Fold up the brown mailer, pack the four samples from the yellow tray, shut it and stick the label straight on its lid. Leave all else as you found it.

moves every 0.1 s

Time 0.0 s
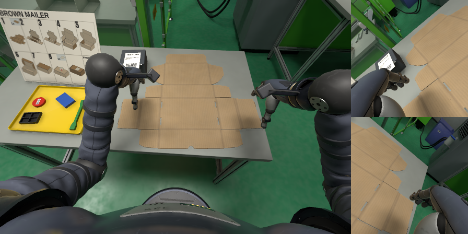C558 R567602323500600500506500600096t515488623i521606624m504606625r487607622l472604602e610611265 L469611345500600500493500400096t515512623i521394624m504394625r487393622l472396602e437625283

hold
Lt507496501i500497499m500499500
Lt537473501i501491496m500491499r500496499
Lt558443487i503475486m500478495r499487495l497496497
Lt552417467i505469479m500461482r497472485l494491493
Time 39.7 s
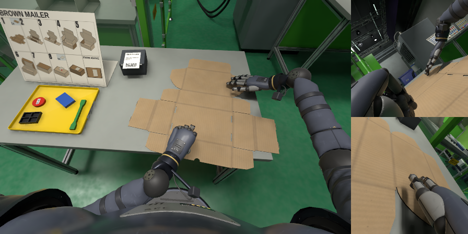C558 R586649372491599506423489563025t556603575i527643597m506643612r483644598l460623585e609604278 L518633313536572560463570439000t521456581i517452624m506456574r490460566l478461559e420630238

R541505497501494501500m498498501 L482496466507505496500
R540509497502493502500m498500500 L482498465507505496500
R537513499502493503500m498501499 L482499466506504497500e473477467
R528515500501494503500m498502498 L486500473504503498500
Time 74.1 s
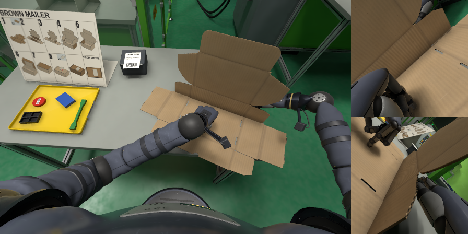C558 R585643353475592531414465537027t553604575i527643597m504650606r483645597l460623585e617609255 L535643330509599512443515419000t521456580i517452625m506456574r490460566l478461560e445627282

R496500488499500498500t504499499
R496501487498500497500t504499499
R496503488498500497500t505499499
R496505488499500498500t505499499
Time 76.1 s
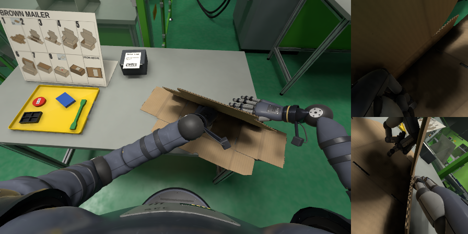C558 R581647340482595526413473542025t547606573i527643597m504650606r483645597l460623585e620607242 L535643330510599513444516419000t521456580i517451625m506456574r490460566l478461560e445627281

hold
Rt526487503
Rt527487502
Rt528486502m500499500
Rm500503496
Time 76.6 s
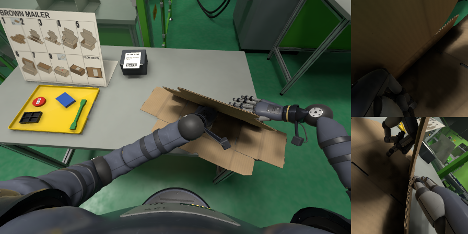C558 R581646340482595526414472542026t548605574i527643597m504648608r483645597l460623585e620607242 L535643330510599513444516419000t521456580i517451625m506456574r490460566l478461560e445627281

Rt527487501 Lm501500501
hold
Rt525488502
Rt523489502
hold
R500507498t521491502
R501504502502497497500t522490502
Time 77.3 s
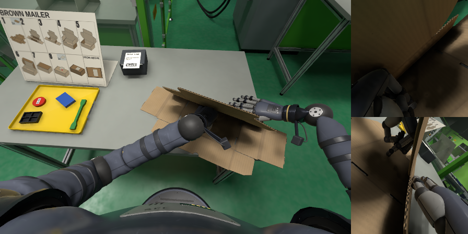C558 R581646340483595526414473542027t550604574i527643597m504650606r483645597l460623585e621607243 L535643330509599513443516419000t521456580i517451625m507456575r490460566l478461560e445627281

R502500506503497499500t519492502 Li498486503m499500500
R503498509503497500500 Lm499500499
R505497512503497500500t513495501
R506497514503497501500
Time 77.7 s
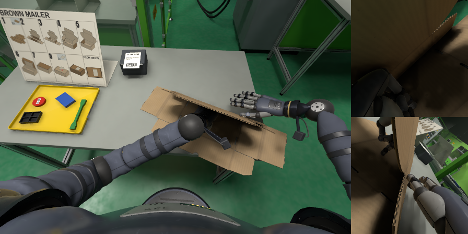C558 R582644344481594527413471540031t559601576i527643597m504650606r483645597l460623585e620608246 L535643330510599513443516419000t521456580i517451625m506456574r490460566l478461560e445627281

R506498516503498502500
R507500518503499503500t503499500
R507501519502499503500t501500499
R507502519502499502500t500500499
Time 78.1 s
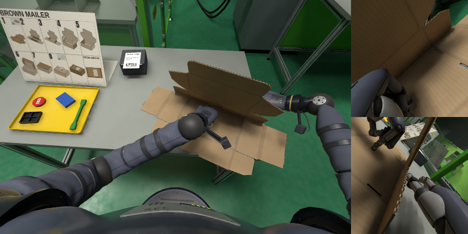C558 R584643352476592530414465537032t564599575i527643597m504650606r483645597l460623585e617609252 L535643330509599512443515419000t521456580i517451625m506456574r490460566l478461560e445627282

R506503517502500502500t498501498
R507504516501501502500t498501499
R508506516501502502500t495503499
R508509516501502502500t495504500
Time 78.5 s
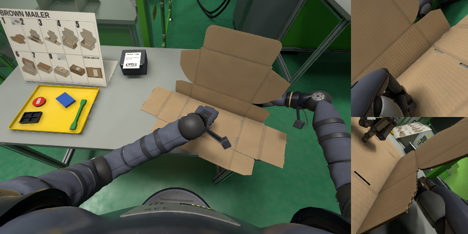C558 R587645358473591532416462538030t560601574i527643597m504650606r483645597l460623585e615610259 L535643330509599512443515419000t521456580i517451625m506456574r490460566l478461560e445627282

R508511515501503502500t497502500
R507511513501503502500t496502500
R506509511501502501500
R504508508501501501500
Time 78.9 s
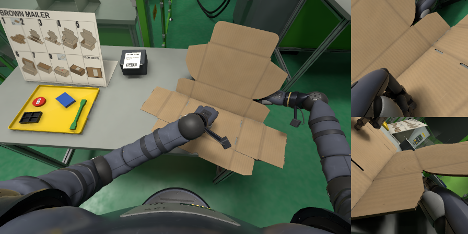C558 R589648363472590535418459540028t556604574i527643597m504650606r483645597l460623585e612611263 L535643330509599512443515419000t521456580i517451625m506456574r490460566l478461560e445627282

hold
hold
hold
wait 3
R501503502
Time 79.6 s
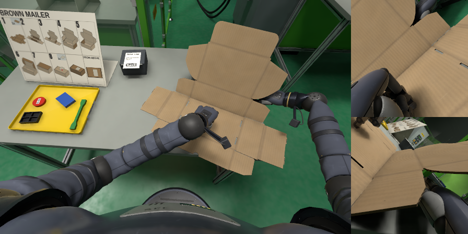C558 R590649363472589535418459540028t556604574i527643597m504650606r483645597l460623585e611611264 L535643330509599512443515419000t521456580i517451625m506456574r490460566l478461560e445627282

hold
R501502502
hold
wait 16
L500504502
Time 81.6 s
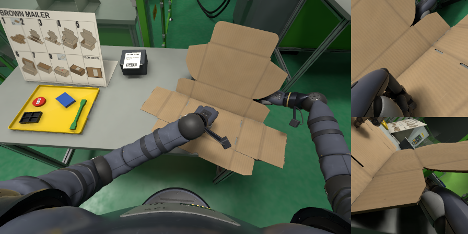C558 R590649364472589535418459540028t556604574i527643597m504650606r483645597l460623585e611611264 L535643330509599512443515419000t521456580i517451625m506456574r490460566l478461560e445627282

L499496502
L496489505502505499500i498489502
L490485506504510496500i500503499
L478489509505512495500i501508498
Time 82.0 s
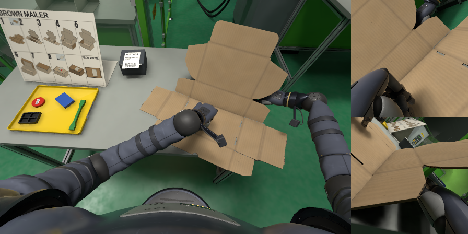C558 R589650363472589535418458540028t556604574i527643597m504650606r483645597l460623585e610611263 L533639330510599513439516422000t521456580i515442627m506456574r490460566l478461560e440625283

L469494513505514494500i501509498
L465496516505513494500
L464497518504512495500
Rm500499500 L465498517504512495500
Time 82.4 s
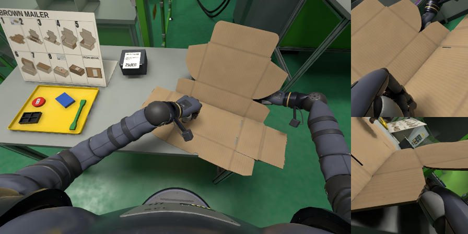C558 R590649363472589535418459540028t556604574i527643597m504650606r483645597l460623585e611611263 L519637337522596517426528439000t521456580i517452625m506456574r490460566l478461560e419620284

Rm500503496 L466499517504512495500
L465500517503512495500
L464501518503512495500
L464502518502512496500
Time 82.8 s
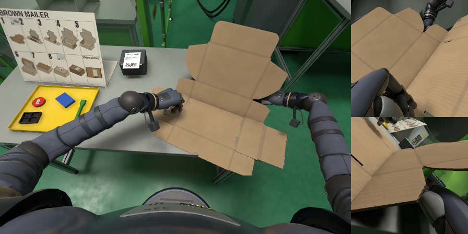C558 R590650363472589535418459540027t556604574i527643597m504650607r483645597l460623585e611611263 L504636345532593518418536455000t521456580i517452625m506456574r490460566l478461560e400607286

L464503519501512497500e474469506
L464504519501512496500e484483499
L465506517501512496500
L468507517501514496500
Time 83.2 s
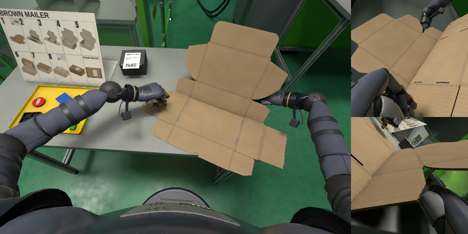C558 R590650363472589535418459540028t556604574i527643597m504650606r483645597l460623585e611611263 L488638353539591513414541471000t521456580i517452625m506456574r490460566l478461560e392599287

L472509516501515496500
L482512510501510496500
L492514505501505498500
L498509501
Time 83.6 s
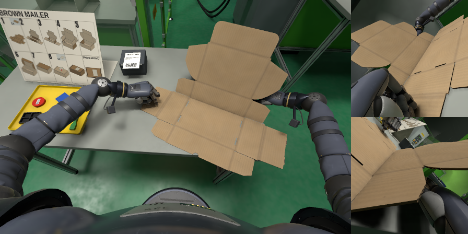C558 R590650363472589535418459540028t556604574i527643597m504650606r483645597l460623585e611611263 L480643358545589508413546484000t521456580i517452625m506456574r490460566l478461560e395602287

hold
L500502499i500501500
hold
hold
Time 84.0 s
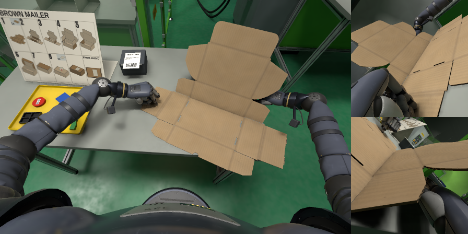C558 R590650363472589535418459540028t556604574i527643597m504650606r483645597l460623585e611611263 L480643358545589508413546485000t521456580i517452625m506456574r490460566l478461560e396602287

L500504500
L500507500
L500510500
L500512500
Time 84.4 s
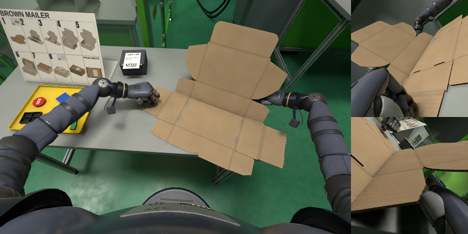C558 R590650364472589535418458540028t556604574i527643597m504650606r483645597l460623585e611611264 L480644359546588509413547485000t521456580i517452624m506456574r490460566l478461560e396603288

L500513500
L500514500
Li500499500
hold
L501515500
Li500500501
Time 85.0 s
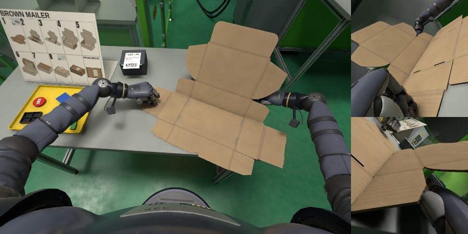C558 R590650364472589535418458540028t556604574i527643597m504650606r483645597l460623585e611611264 L480644359547588509413547485000t521456580i517452624m506456574r490460566l478461560e396603288

hold
Li500499500
Li500501499
hold
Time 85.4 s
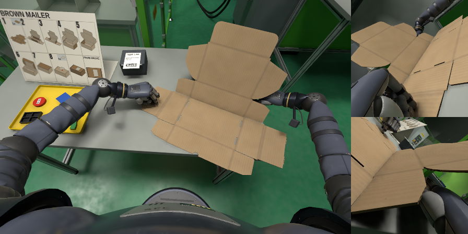C558 R590650364472589535418458540028t556604574i527643597m504650606r483645597l460623585e611611264 L480644359547588509413548485000t521456580i517450625m506456574r490460566l478461560e396603288

R500501501 Li500501500
R499496499 Li500502500
R497490496 Li500503500
R496488494499500499500
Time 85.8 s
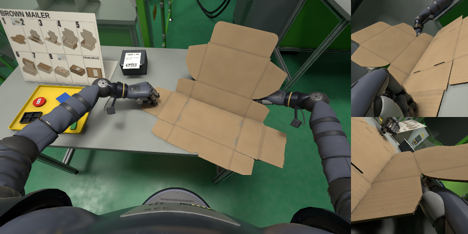C558 R589646362472589535418459540028t555604574i527643597m504650606r483645597l460623585e612611262 L480644359547588509413548485000t521456580i517451625m506456574r490460566l478461560e396603288

R495490492499498498500
R494492491500497498500t499500500 Li500501500
R493494490
R493496489500498499500t499501500
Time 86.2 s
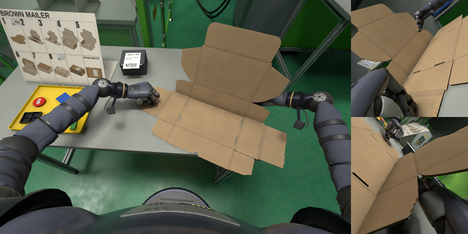C558 R586643357474590535416461538027t553604574i527643597m504650606r483645597l460623585e614610257 L480644359547588509413548485000t521456580i517452625m506456574r490460566l478461560e396603288

R494497489500497498500t502500500
R494498488500498498500
R494500487500500498500t503499500e507497484 Li500502499
R493502487501500498500
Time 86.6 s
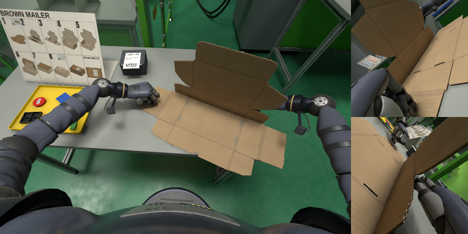C558 R584641351477591535414464536027t553605575i527643597m504650606r483645597l460623585e617609251 L480644359547588509413548485000t521456580i517451625m506456574r490460566l478461560e396603288

R493503487502500497500t503499499
R493505487504500496500 Li500503499
R494505488505500496500t504499499 Li501505499
R496504493503500497500
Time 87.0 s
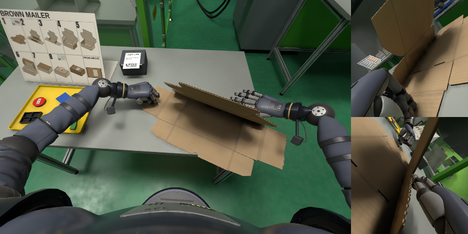C558 R581643345481590540412466535027t553605574i527643597m504650606r483645597l460623585e618609243 L480644359547588509413548485000t521456580i517451625m506456574r490460566l478461560e396603288

R499503499t504499500 Li500503499
Rt504498500 Li500502499
Rt504498500
R500502501t505498500
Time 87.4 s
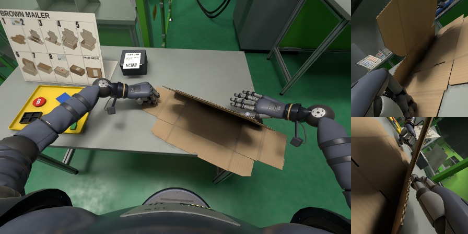C558 R581643344482590540412467535027t554604574i527643597m504650606r483645597l460623585e618609242 L480644359547588509413548485000t521456580i517452624m506456574r490460566l478461560e396603288

R499503500501500499500t504499500
R498504497502500498500t503499501
R498505496502500498500t504498501 Li500502500
R498505497502499498500t505497501
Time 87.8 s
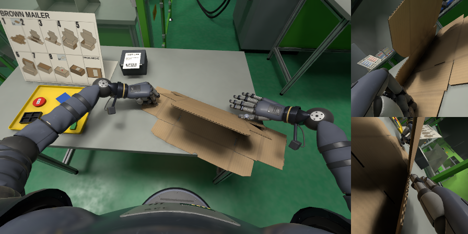C558 R580644343484589543412468534027t554605574i527643597m504650606r483645597l460623585e618610240 L480644359547588509413548485000t521456580i517452625m506456574r490460566l478461560e396603288

R498506497502499498500 Li500501500
R498507498503500497500
R498508498503500497500t507497501 Li500503499
R497509497502500497500t509496501m500499500
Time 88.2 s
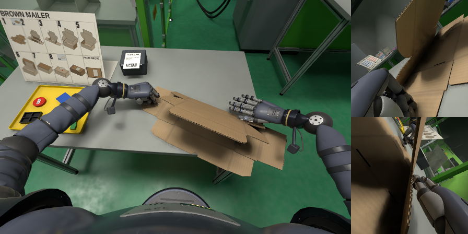C558 R580645342485588546411468533025t549606573i527643597m504650606r483645597l460623585e618610237 L480644359547588509413547485000t521456580i517451625m506456574r490460566l478461560e396603288

R500501504499500500500t511495502m500503496
hold
R501500504t510495501 L500515500i501504499
Li501505498
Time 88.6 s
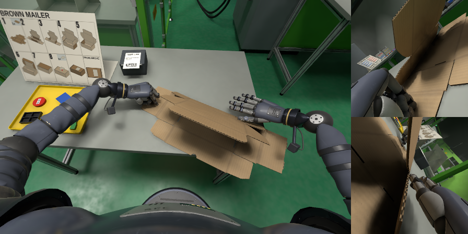C558 R580644342485588545412467534028t556604574i527643597m504650607r483645597l460623585e618610238 L480644359547588509413548485000t521456580i517450625m506456574r490460566l478461560e396603288

hold
Li500504499
Rt506497501 Li500505498
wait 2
Rt505498501
